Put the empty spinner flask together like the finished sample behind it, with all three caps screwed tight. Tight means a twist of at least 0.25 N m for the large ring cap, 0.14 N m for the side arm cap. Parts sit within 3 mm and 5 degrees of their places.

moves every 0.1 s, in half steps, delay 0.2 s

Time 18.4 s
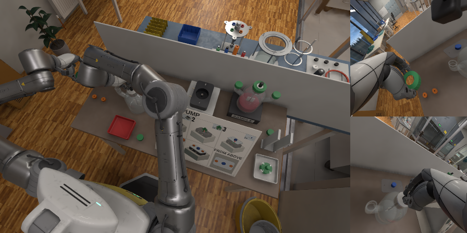C566 R441682370505600504580494560006t517539633i526559634m506562635r489546560e491610310 L385673384499600499477499403050t513484634i526418635m506419635r489453560e305638310

Rt491520492 Lt501473495
Rt491520492 Lt501473495
R503500496t495511496i499497499m499493497 Lt501473495
R503502498500502500500t499501500i500499500m499499500 Lt501473495
Rt500499500i500501500m499500500 Lt501473495
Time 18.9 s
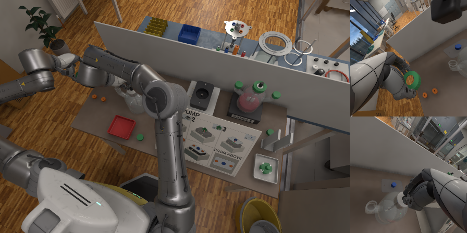C566 R441682370505600504580494560006t517539633i526559634m508563635r489546560e491610310 L385673384499600499477499403050t513484634i526418635m506418635r489453560e305638310

R501502497500498500500m500501500 Lt501473495
Rt500500499i500502500m500501500 Lt501473495
Rt500499500m500501500 Lt501473495
R503490496t499496500i500505500m500504500 Lt501473495
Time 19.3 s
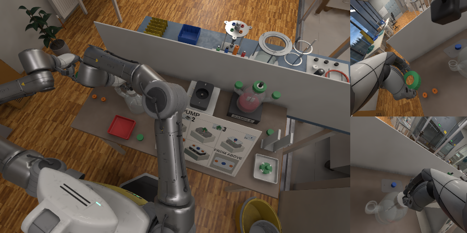C566 R441682370505600504580494560010t516537633i526561634m507565635r489546560e491610311 L385673384499600499477499403050t513484634i526418635m506419635r489453560e305638310

R500474496t498490501i500511501m500510500r500498505 Lt501473495
R500456496499508503500t498487501i500514501m500513500 Lt501473495
R504442495499524507500t498487501i500515501m500513500r500500507 Lt501473495
R513438495498540513500i500510500r500499506 Lt501473495
